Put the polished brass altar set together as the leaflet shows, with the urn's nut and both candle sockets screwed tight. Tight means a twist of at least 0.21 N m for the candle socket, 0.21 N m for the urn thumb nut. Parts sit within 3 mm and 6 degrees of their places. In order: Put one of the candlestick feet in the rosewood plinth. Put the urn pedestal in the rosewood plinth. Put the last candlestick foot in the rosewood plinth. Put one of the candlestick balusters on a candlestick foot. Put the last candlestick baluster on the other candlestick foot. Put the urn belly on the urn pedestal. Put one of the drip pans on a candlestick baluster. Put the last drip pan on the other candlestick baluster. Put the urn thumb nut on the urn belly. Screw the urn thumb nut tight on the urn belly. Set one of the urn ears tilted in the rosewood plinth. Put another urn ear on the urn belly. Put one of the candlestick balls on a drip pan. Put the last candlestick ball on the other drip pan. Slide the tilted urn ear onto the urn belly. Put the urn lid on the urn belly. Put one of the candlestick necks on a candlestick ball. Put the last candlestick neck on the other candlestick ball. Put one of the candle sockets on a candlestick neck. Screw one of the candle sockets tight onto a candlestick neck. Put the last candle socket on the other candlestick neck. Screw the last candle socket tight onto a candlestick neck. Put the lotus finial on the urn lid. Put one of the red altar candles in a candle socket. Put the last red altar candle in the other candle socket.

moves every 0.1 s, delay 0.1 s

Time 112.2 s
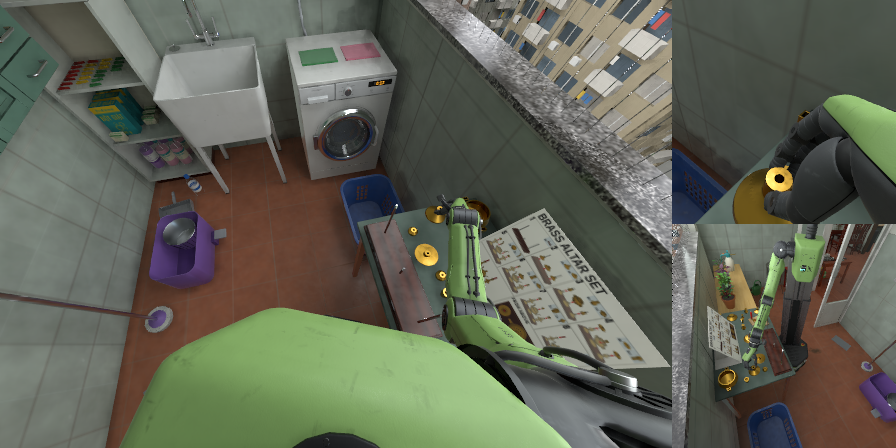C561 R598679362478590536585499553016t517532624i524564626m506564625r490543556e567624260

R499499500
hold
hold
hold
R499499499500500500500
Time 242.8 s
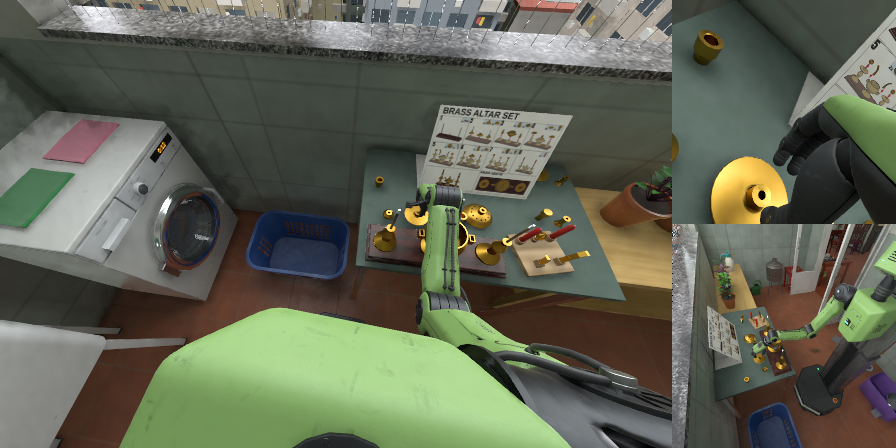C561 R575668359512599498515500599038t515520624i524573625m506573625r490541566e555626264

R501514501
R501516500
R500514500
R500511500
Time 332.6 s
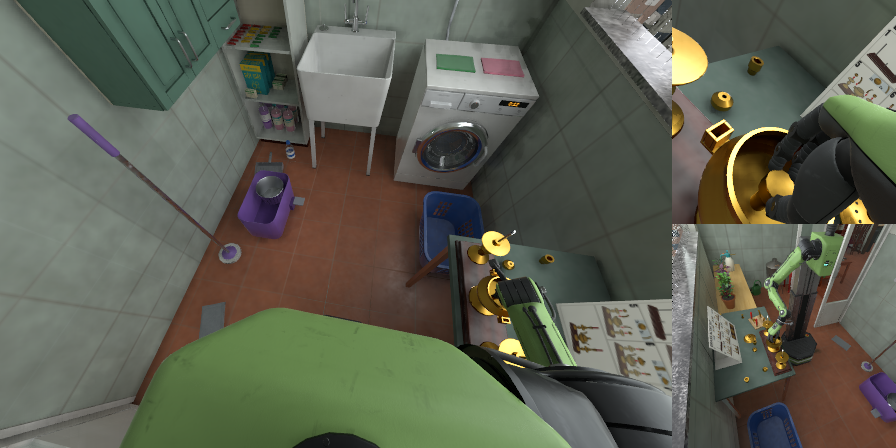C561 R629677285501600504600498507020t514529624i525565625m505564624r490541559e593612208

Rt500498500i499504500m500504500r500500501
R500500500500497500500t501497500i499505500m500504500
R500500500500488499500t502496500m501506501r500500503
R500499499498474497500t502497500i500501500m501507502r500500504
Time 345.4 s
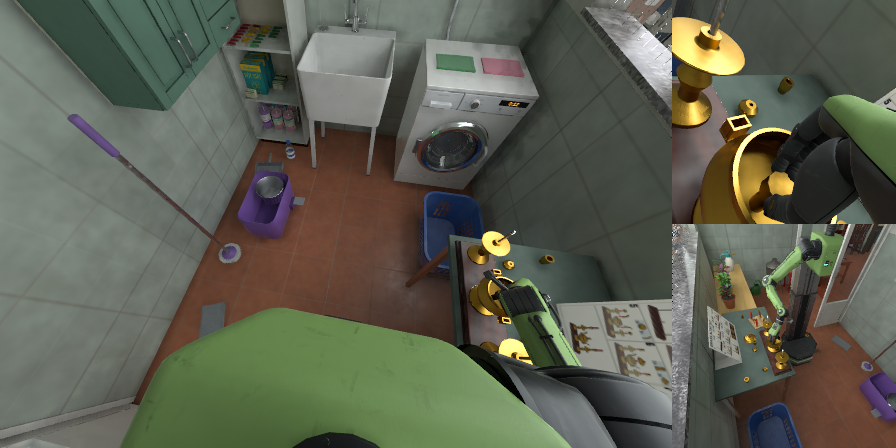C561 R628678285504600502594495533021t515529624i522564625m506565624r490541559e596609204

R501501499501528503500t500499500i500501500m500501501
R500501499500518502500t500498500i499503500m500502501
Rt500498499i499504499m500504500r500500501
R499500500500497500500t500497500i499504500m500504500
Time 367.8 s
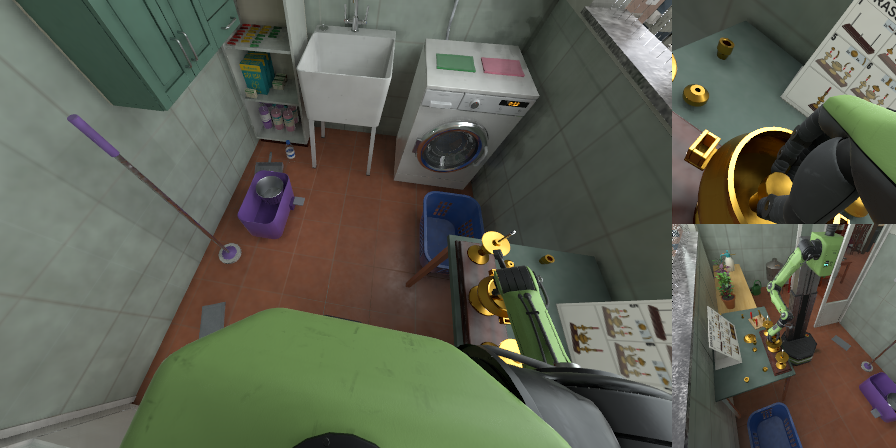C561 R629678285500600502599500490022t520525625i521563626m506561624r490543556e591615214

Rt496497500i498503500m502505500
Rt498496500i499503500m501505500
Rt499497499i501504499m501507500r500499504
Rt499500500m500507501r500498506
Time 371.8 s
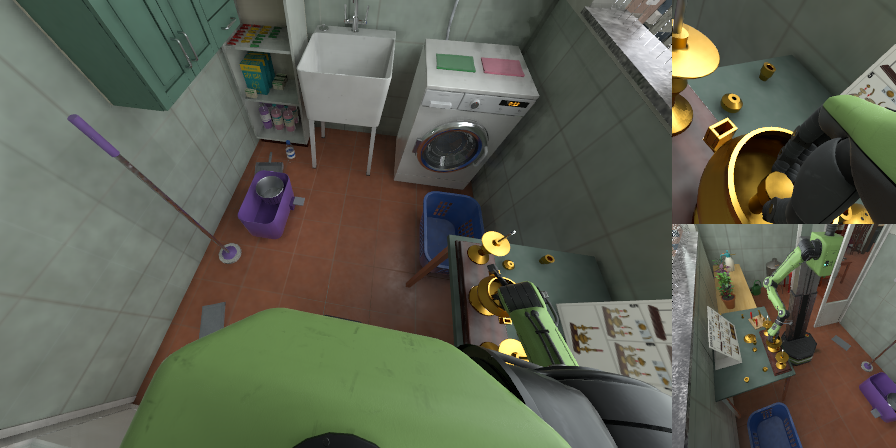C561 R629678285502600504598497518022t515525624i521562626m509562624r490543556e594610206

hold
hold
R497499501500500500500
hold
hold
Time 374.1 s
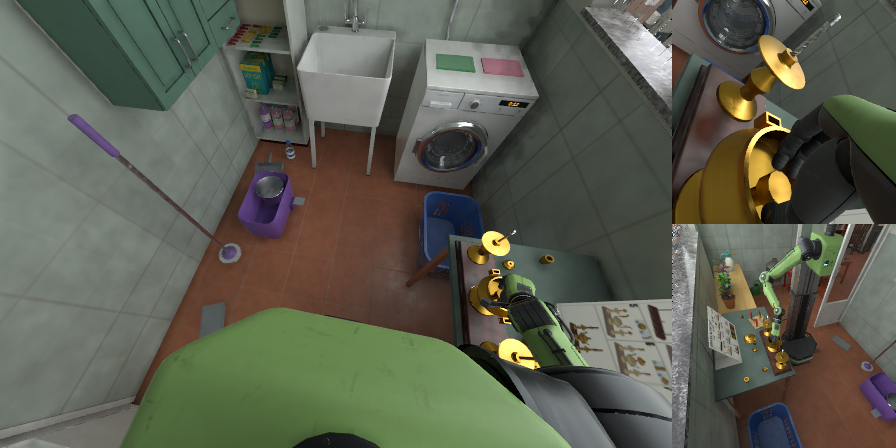C561 R628678285526596496546492588032t515523624i524570626m506570625r490540566e600602199

R499500500500497499500t499500500i500494500m500496500
Rt500499500i500494500m500495501
R500501500i500499499m500495500
Rm500495500
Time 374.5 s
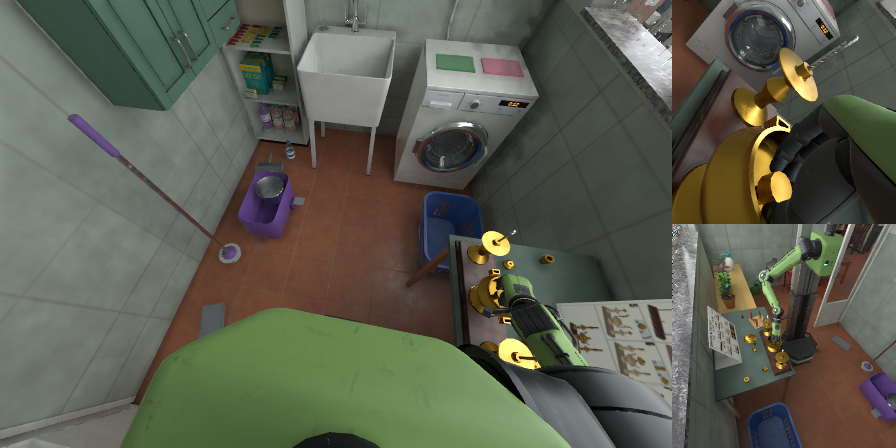C561 R628678286530595497535491593026t515523625i524564626m506566625r490540566e600601198

R500500499501507502500t500503499i499498499m500499499
R501500499503518506500t501519495i498489497m499492496r500500498
R502500500504526509500t503533488i497481494m499485492r500500497
R502499500505529509500t504534487i497480493m499482492
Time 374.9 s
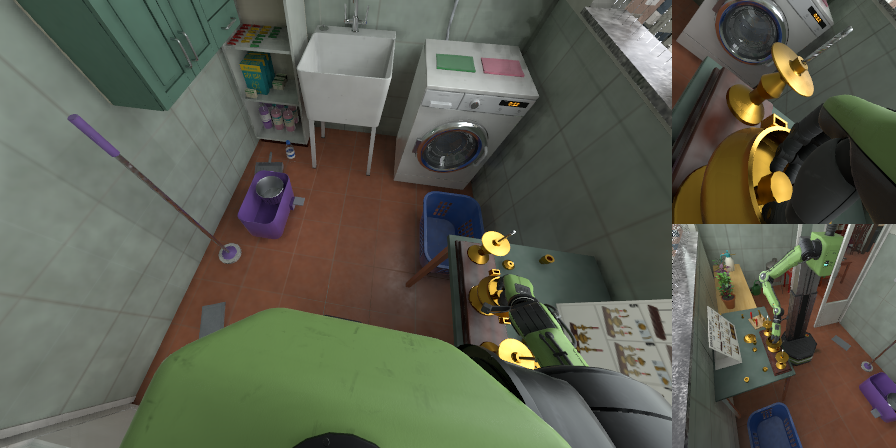C561 R628679285526597496546491588024t515525624i524563625m506564625r490540566e599602199

R502499500506528508500t506535486i497480493m499482492r500500497
R502499499506526507500t509539484i496479492m499480491r500500497
R501499499505519505500t511543480i496479491m498479490
Rt512543480r500500497
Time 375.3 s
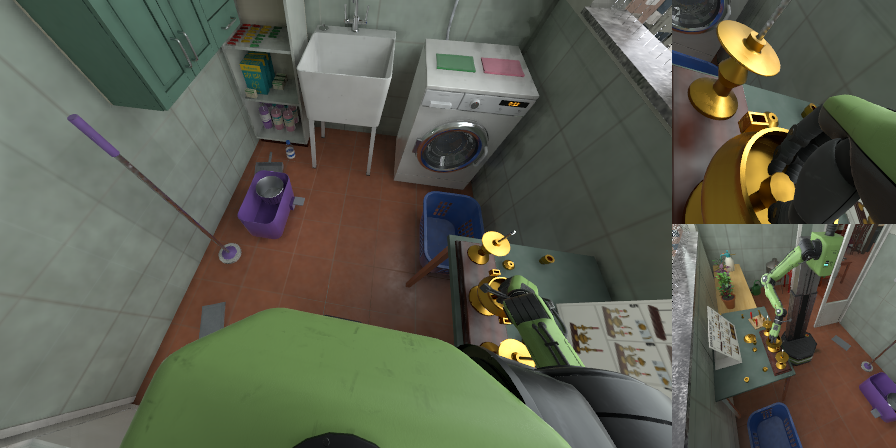C561 R629679285512599497577493563020t510526624i525560625m507563625r490540562e597606202

R500499499501503501500
Rt513542480i492478490m505486493r500501497
Ri491477489m505487493r500501497
hold
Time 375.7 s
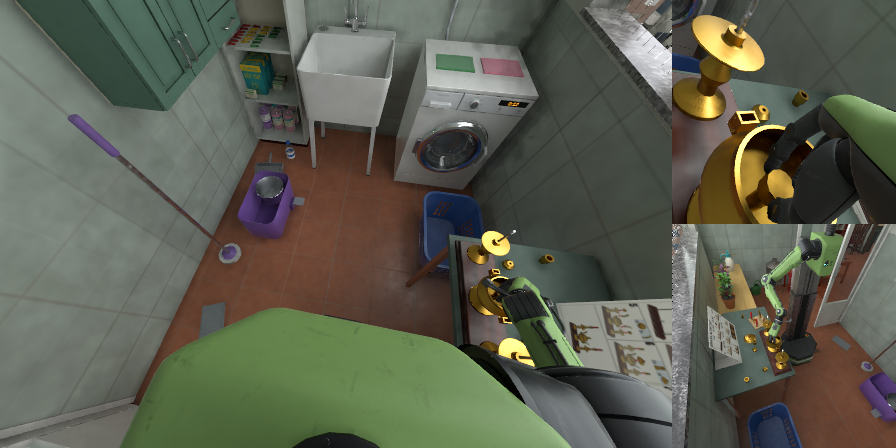C561 R629679285509600498583493556016t511528624i529560625m500557623r490541559e597606202

Rt506523493i495487495m502492496r500499500
R499499503500499500500t499500500i505496499m497498499r500499502
R498499503t498499499i505498499m496500499
Rt498498499i502500499m497502499
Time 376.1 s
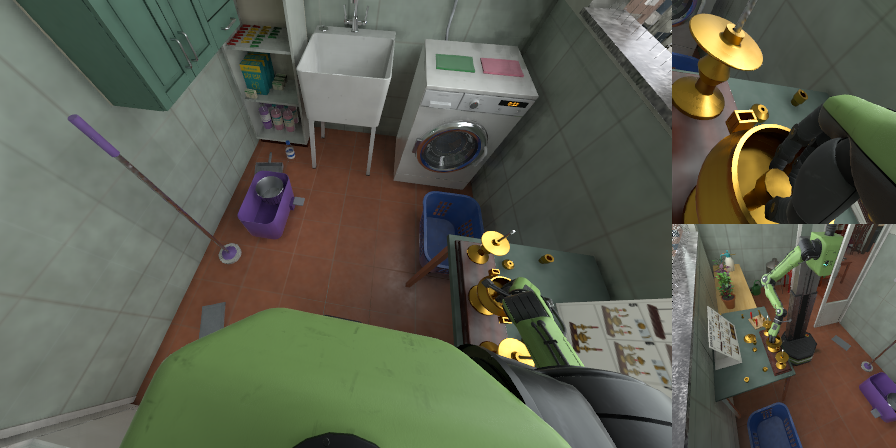C561 R629678285509600498583493556019t513526624i526564626m503558624r490541558e597606203

Rt500498500i502502500m498504500
Rt502496500i501508500m500508501r500500502
Rt503497501i498507500m503511502r500500504
Rt503500501i496505500m505508502r500500505
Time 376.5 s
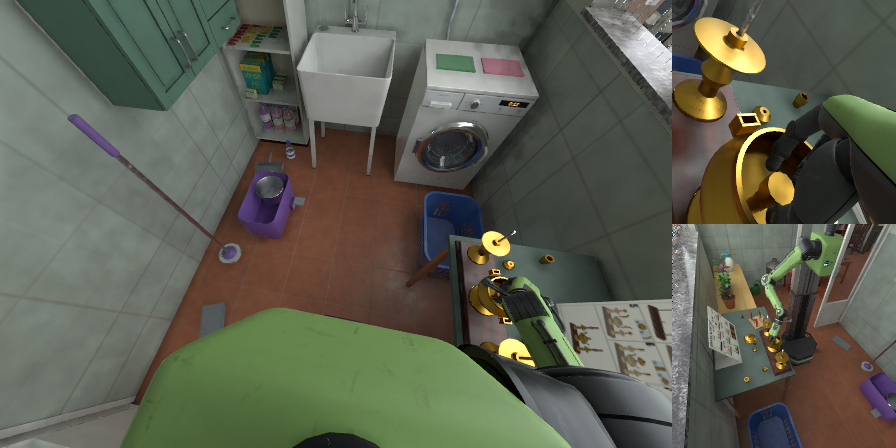C561 R629678285510600498582493556026t512523624i529565626m499562624r490540559e597606202

Rt502502500i496501500r500500505
hold
R500500499499497499500t501502500m503502500r500500502
R499500498498493498500i499500500
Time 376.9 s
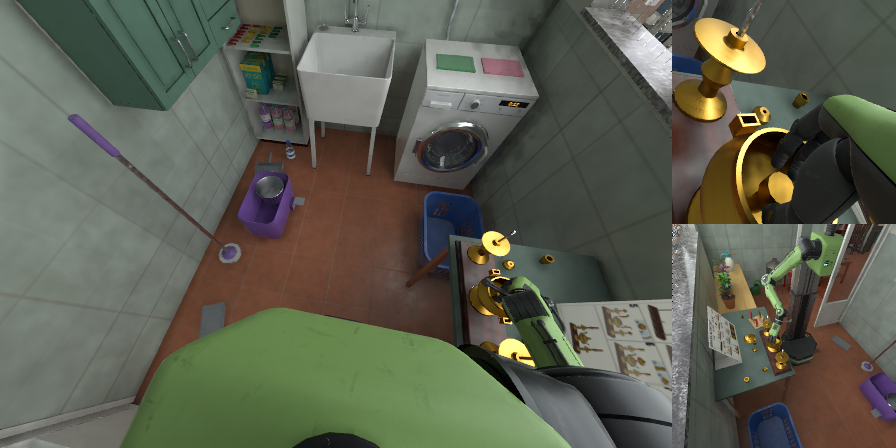C561 R629678285510600498582493556031t514523624i525570625m504569625r490540565e597606202

R498499499495482495500
R497500500492469491500
R497501500492464489500
R498502499494468490500m500499500
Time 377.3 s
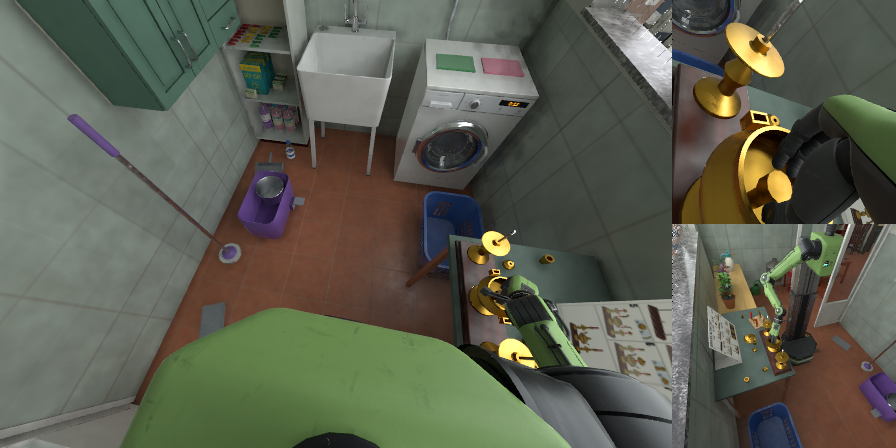C561 R628678285518598495565492576031t515524624i524570625m507571625r490540566e599603200

R498502499497478493500t500505500i500495500m500495500
R499501500499489497500
Rt500505500i500495500m500495500
Rt500500499i500499500m500495500
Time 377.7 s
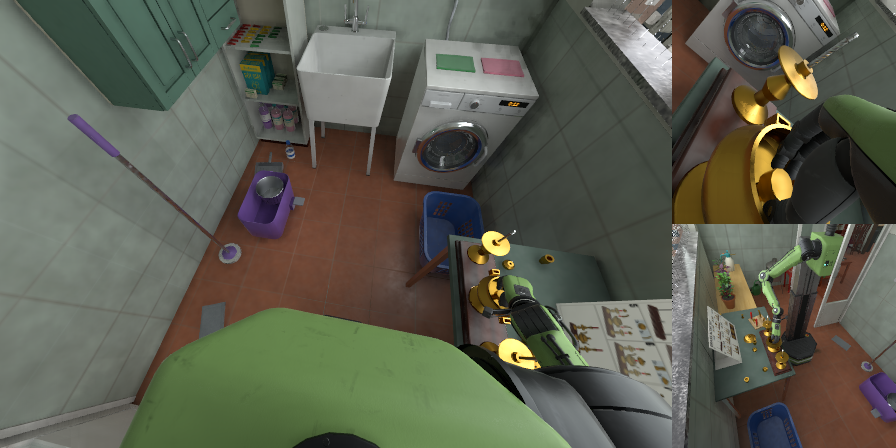C561 R628679285530595497535492593026t515526625i524567626m507567625r490540566e600600198

R500500500501507502500t501509498i499495499m499496499
R501500500502518506500t502526491i498487496m499489495r500500498
R501500501504527509500t504533487i498483494m499486493r500500497
R502499501506529509500t505533486i498483494m499485493
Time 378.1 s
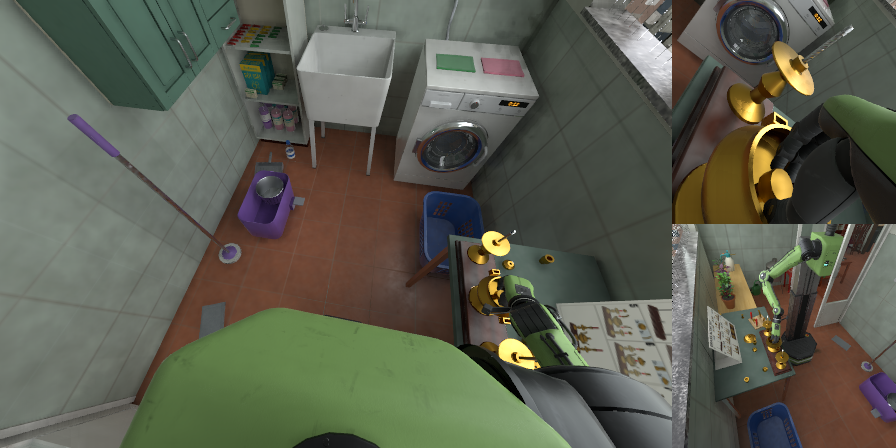C561 R628679285526597496546492589023t514528624i524566626m506565625r490540565e600601199

R502498500506528508500t508536484i497482493m499483492r500500497
R502498500506526507500t511539481i496480492m499482491r500500497
R502498500505519505500t513541480i495479492m500481491
R501498500503510502500r500501497
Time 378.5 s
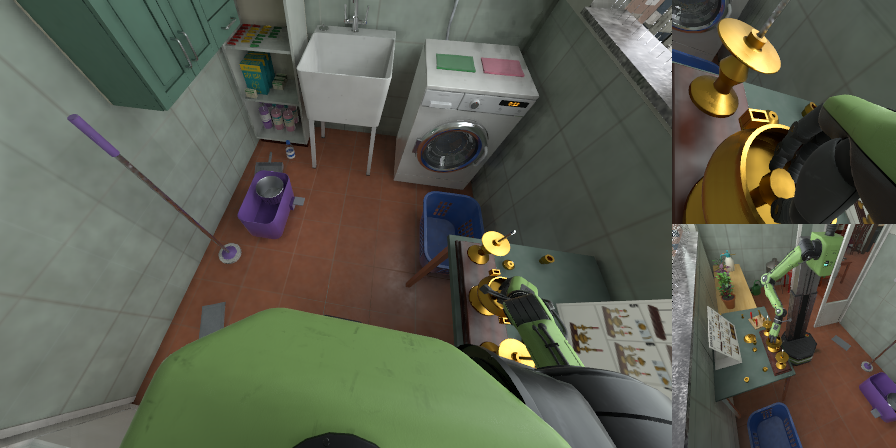C561 R628679285512599497577493563019t509530623i525564625m505564624r490540561e597606201

Rt515541479
hold
Rt516542479r500501497
Rt509523493i498489497m499490497r500500499
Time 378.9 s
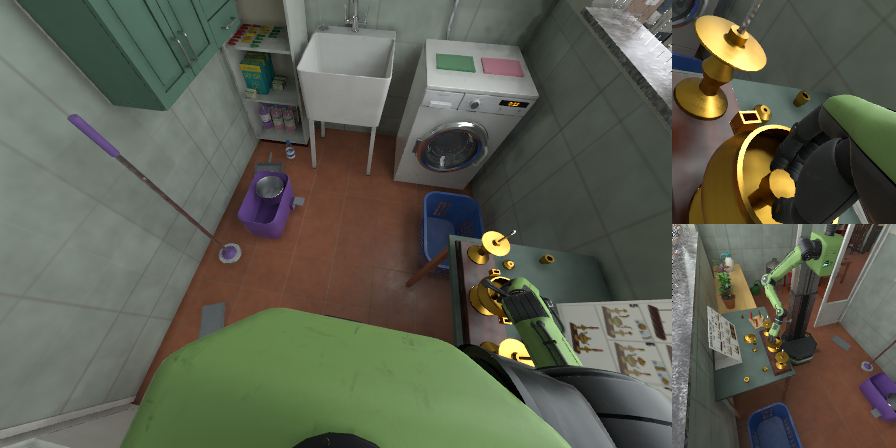C561 R628679285509600498582493556019t508530623i524564625m507564624r490541558e597606202

Rt499500500i500499500m500499500r500500501
Rt500498500i500501500m500501500
Rt500498500i500503500m500503500
Rt501498499i500504499m500504499
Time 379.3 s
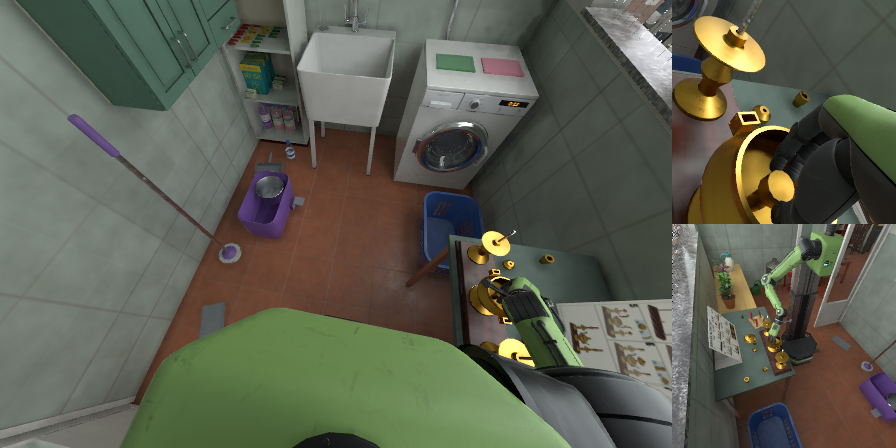C561 R629678285509600498583493556024t507526624i524565625m507565625r490542559e597606202

R499500499500500500500t502495500i500505500m500505500r500499502
Rt505496500m500502500r500499504
Rt505498501i499501501m500501501r500499505
R500500501499497499500t505501500r500500505
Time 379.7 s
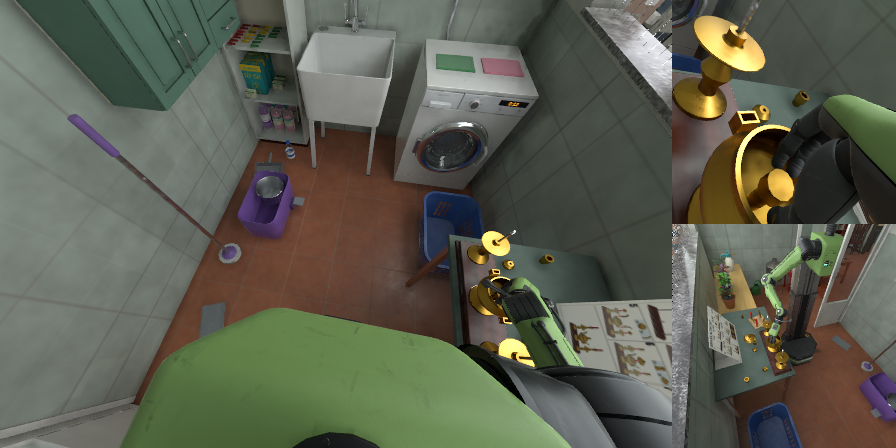C561 R628678285509600498583493556033t511522624i524570625m507570625r490541562e597606202

R499499501498492498500r500500503
R498498501495482495500t502501500r500500502
R497499501492469491500
R497501501492464489500
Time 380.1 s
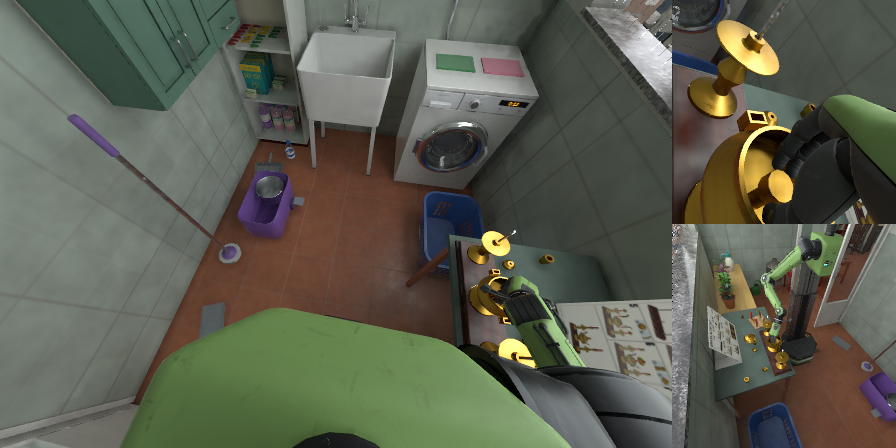C561 R628678285515599495570492571031t515523624i523569626m507570625r490540566e598605201

R498502500494468490500
R499502500497478493500t500504500i500494499m500495500
R499501500499489497500
Rt500501500i500494500m500495500
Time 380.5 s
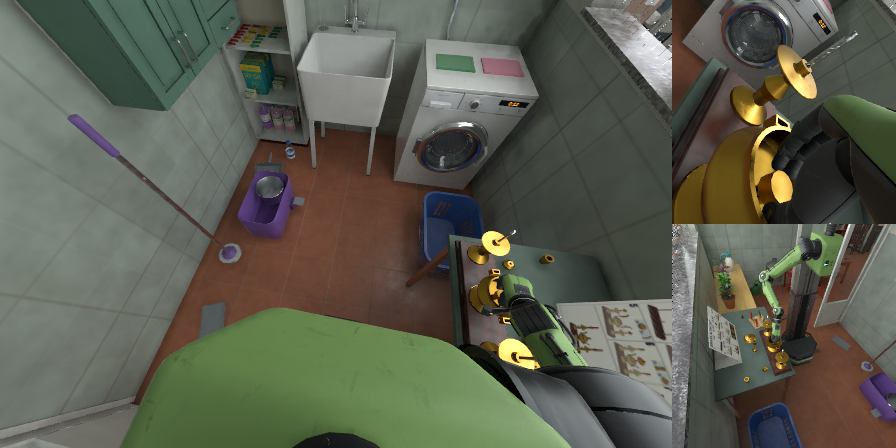C561 R628679286530595497536492593028t515524624i523567625m507568625r490540566e600601198

Rt500499500i500501500m500495500
R501500500501507502500t501508498i500497499m500496498
R501500500502518506500t503526492i499489496m499489495r500500498
R501500500504526509500t504533488i498485495m499487493r500500497
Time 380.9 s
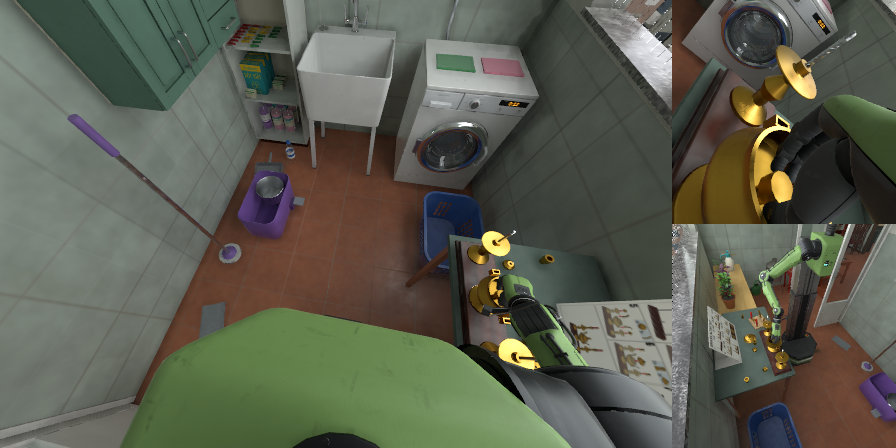C561 R628679285528596496541492591024t515525624i524565625m507564625r490540566e600601198

R502499501506529509500t504530489m499486494
R502498501506529509500t507533487i497484495m499484493r500500497
R502498500506526507500t510537484i497483494m499482492r500500497
R502499499505519505500t514541481i497482493m499480491
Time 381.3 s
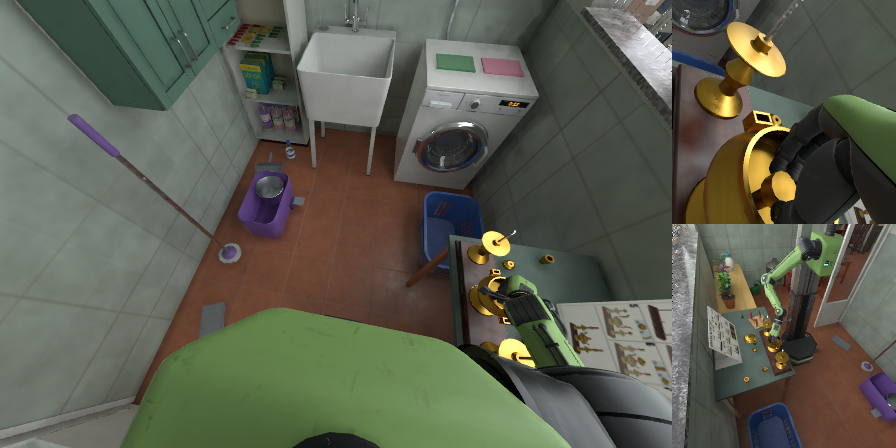C561 R628679285513599496574493566020t508528623i524562625m506564625r490540562e597605201

R501499499502510502500t515541480m499480490r500500497
Rt517541480i496484493
R500499499500501500500t518541480r500501497
hold
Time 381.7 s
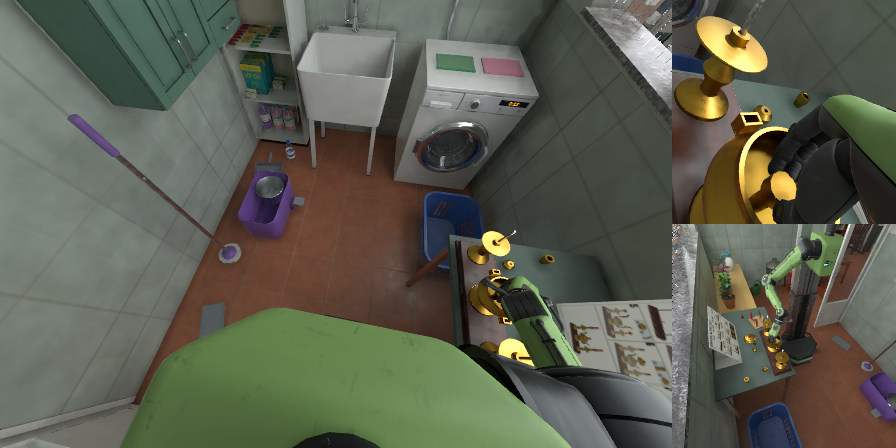C561 R628679285509600498582493556019t507528623i525561624m509564624r490540559e596607202

hold
R500499499497490497500t519541479i496483492r500501498
R499499499494479494500
R498499500493472492500
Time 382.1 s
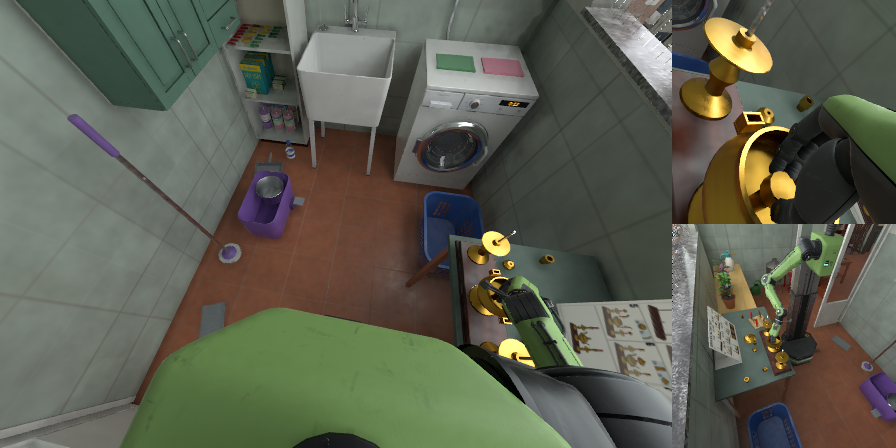C561 R628679285512599497577493564020t510528623i524562625m508564624r490542556e597606202

R498500500494471491500
R498500501495471491500t513540480i496478491r500501500
R497500501496475492500t508530488i497482494m498484493
R498500502498484495500t500510497i500493498m499494498
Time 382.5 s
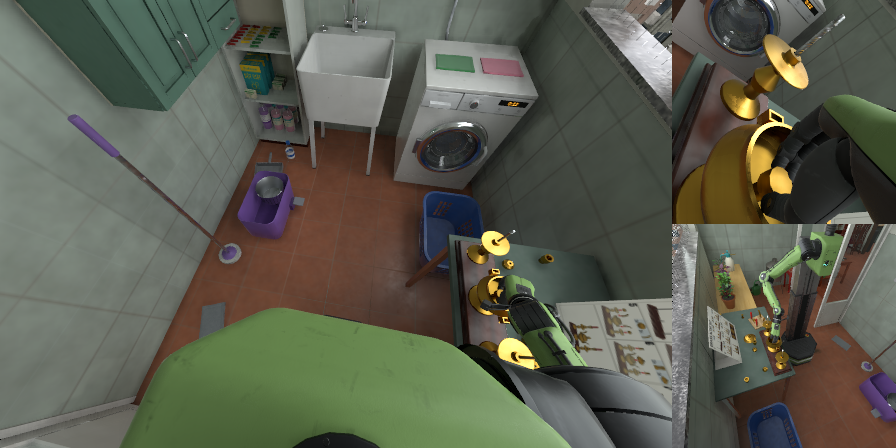C561 R628679285526596496544492589021t520529623i523566625m507564625r490543556e599602199

R498500502t495498501i501499500m501501500r500499500
R498500503t494497500i501500499m501503499
R498500503t495496500i500501499m501504499
R500500501t497496499i500503499m501503499
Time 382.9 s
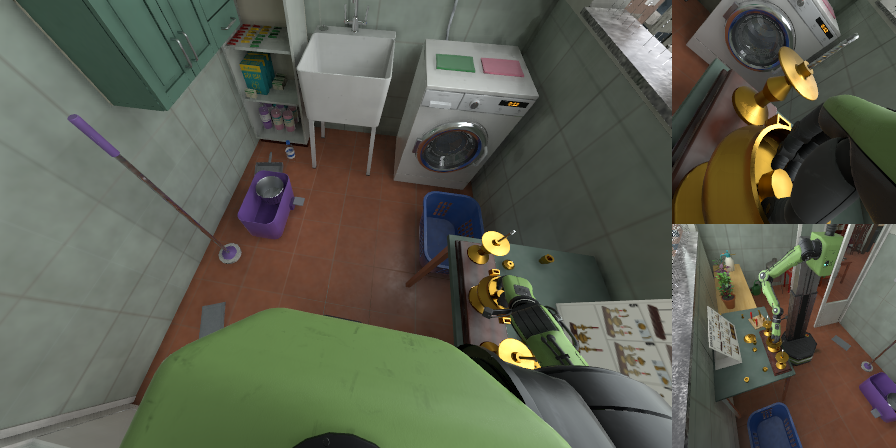C561 R628679285530595498535491593026t517526624i524567625m507567625r490542556e600600198

R501500500500501500500i500502501m501503500
R501499499501507502500t499498500i500500501m501501500
R501498500502516505500i500499500m499500500r500499503
R501497500506532510500t500500501i500500499r500499505
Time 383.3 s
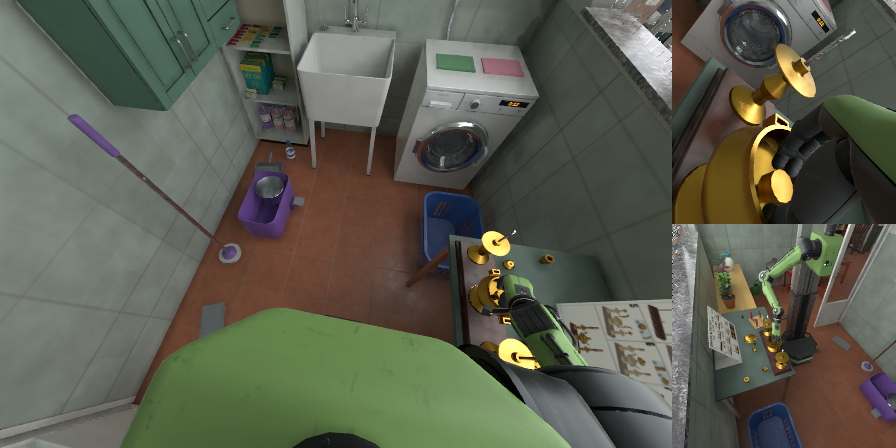C561 R628678285527596496542492590032t515522623i524569626m508570625r490542556e600601198

R502497500510546514500t500501501i500501500r500500507
R503498500513554515500r500499506
R503500500512555512500m499500501r500499505
R502501500508549508500t500501500
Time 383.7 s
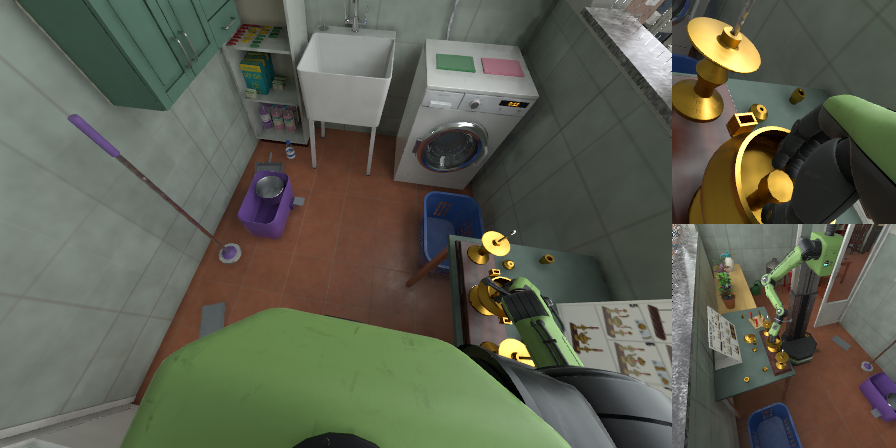C561 R628678285506600501590494544031t515523624i524570625m507569625r490541563e597606202

R502501500504539505500t500504500i500496500m499497500r500500502
R501500500501522503500t500505500i500495500m500495500
R501500499i500495500m500495500
Rt500499500i500495500m501500500
